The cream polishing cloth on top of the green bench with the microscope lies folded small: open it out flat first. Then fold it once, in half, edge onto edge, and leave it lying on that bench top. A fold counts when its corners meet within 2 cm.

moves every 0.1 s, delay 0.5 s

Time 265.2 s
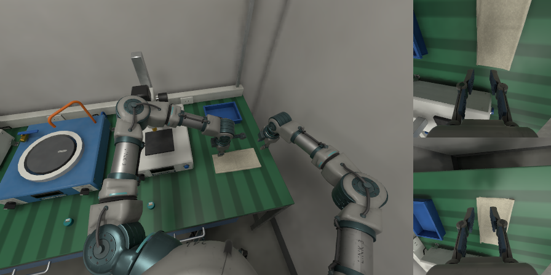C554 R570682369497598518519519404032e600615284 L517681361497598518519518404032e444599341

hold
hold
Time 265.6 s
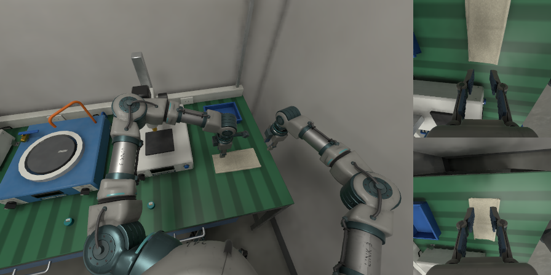C554 R574676365498599511519511402032e602611283 L518675357498599511519511402032e443597340

hold
hold
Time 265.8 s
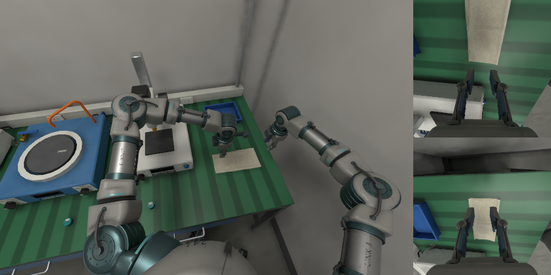C554 R574676365498599511519511402032e602611283 L518675357498599510519511402032e443597340

hold
hold
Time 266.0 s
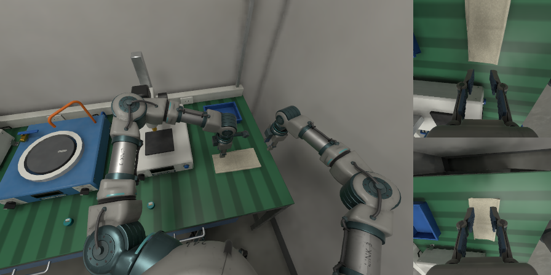C554 R574676365498599511519511402032e602611283 L518675357498599511519511402032e443597340

hold
hold
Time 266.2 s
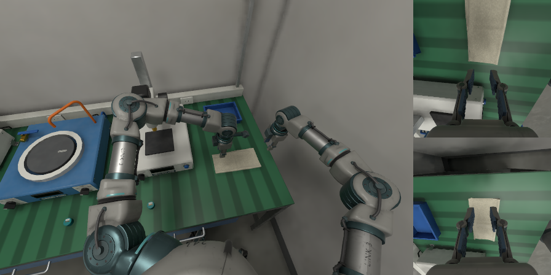C554 R574676365498599510519511402032e602611283 L518675357498599510519511402032e443597340

hold
hold
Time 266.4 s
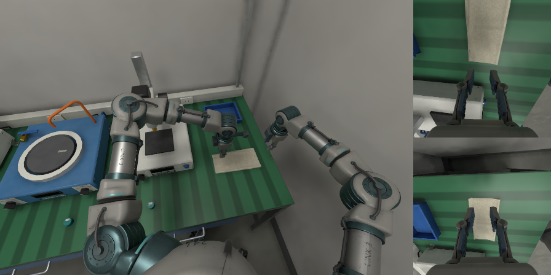C554 R574676365498599510519511402032e602611283 L518675357498599510519511402032e443597340

hold
hold
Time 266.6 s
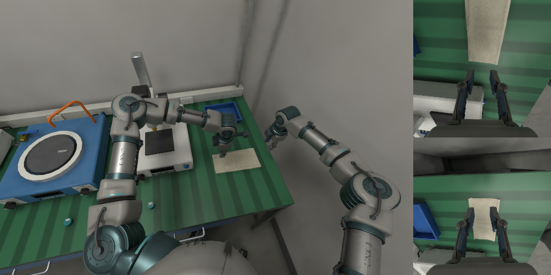C554 R574676365498599510519511402032e602611283 L518675357498599510519511402032e443597340

done
